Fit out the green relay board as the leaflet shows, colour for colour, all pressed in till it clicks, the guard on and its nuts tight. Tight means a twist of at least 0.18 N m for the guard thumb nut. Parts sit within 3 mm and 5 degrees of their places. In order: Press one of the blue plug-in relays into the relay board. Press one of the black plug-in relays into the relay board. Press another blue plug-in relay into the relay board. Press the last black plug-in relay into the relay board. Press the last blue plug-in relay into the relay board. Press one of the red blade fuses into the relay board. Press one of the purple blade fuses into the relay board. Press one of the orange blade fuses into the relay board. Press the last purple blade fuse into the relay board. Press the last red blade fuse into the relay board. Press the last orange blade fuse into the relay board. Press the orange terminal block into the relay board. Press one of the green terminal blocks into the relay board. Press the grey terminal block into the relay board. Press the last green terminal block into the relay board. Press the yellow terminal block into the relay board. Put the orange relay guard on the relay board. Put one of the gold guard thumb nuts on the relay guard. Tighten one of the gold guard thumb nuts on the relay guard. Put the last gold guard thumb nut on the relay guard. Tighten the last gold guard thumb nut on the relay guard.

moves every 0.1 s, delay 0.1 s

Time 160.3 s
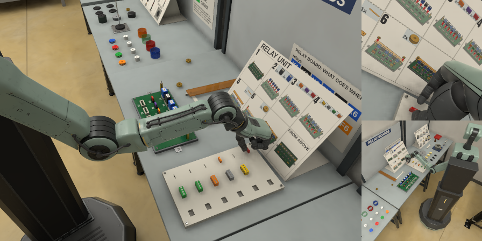C544 R555682404504600501597496523005t519539648i521573650m508552589r487549579e441637375

hold
hold
hold
Rt500503500i500496500
Rt500504500i500495500
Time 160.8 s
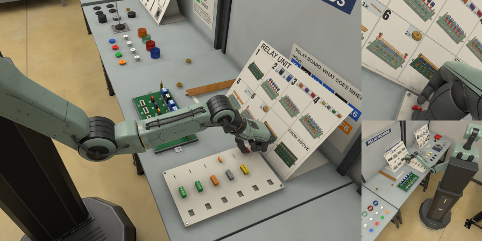C544 R555684404505600501597495522005t519539648i521573650m508552589r487549579e440638375

R499500501t500504500i501494500
Rt500504500i501494500
R500500500t500504500i501494500
Ri501495500
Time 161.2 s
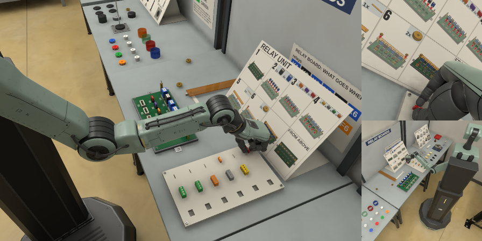C544 R555684405505600501597495522000t520543648i522567651m508552589r487549579e440638375

Rt500501500i500497499
Rt501505498i501493497m500500498r500500499
Rt501510497i501490496m500500496r500500496
Rt502513495i502491496
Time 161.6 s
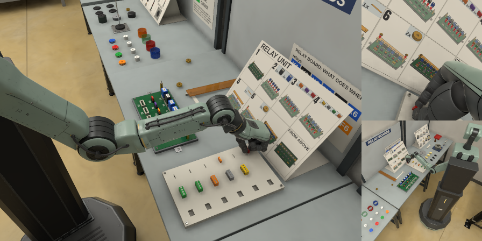C544 R555684405505600501597495522000t519543649i522563650m508553589r487549579e440638375

R499497500i501493497m500500496r500500496
R499492500t501512496m500500496r500500497
R495486502r500500497
R486480505i501494497m500500496r500501497
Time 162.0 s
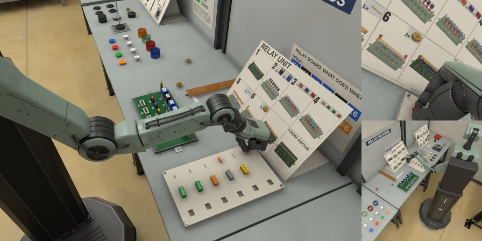C544 R555683405505600501597495522000t519542648i523561650m508553584r487549574e440638375

R474478510500500499500
R463480515t502513496i501494497m500500496r500501497
R456482518
R453484519500500500500i501494497m500501497r500501497
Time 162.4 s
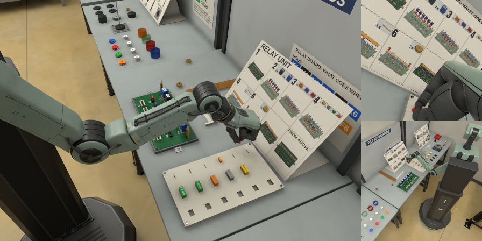C544 R544674409506600502597493522000t519542648i523561650m508553580r487550571e432643376

R452487519
R452489519
R452490519500499500500i501494497m500501499r500501499
R452491519
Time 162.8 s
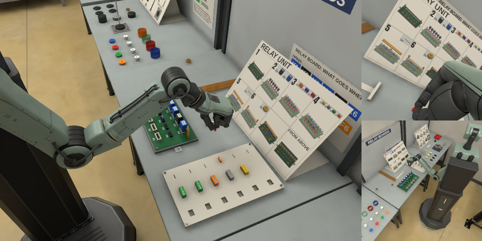C544 R524667418508600502597492522000t519542648i523561650m508554577r487551568e418650378

R451493520
R451495520500500501500
R451498520500500500500
R452502520
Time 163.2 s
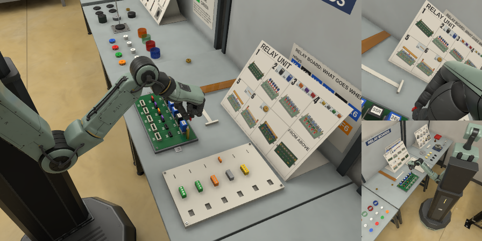C544 R502664426509600502597491523000t519542648i523561650m508554576r487551568e405654377

R458509517
R470517512
R482522507501500500500
R493524503
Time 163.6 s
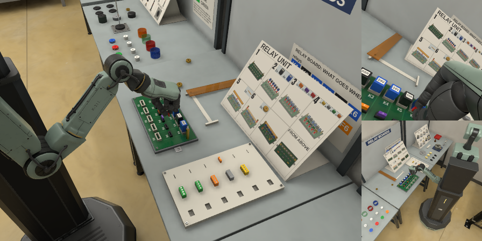C544 R484667434510600501597490522000t519542648i523561650m508554576r487551568e394657374

R498522501
R500518500
R500512500
R500505500
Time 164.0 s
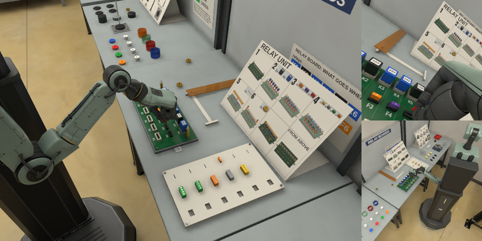C544 R483677434510600502597490522000t519542648i523561650m508554576r487551568e389657371

hold
hold
R502501501499501504500t503513496i501495497
R504501503498501507500
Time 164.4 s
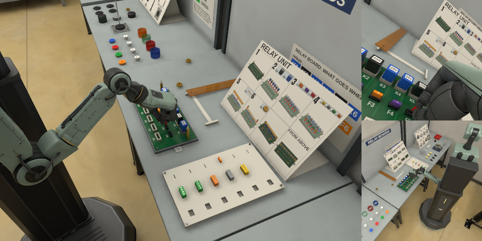C544 R483678434510600502597490522000t519542648i523561650m508554576r487551568e389657370

hold
R502500500499500501500
R500500499
hold
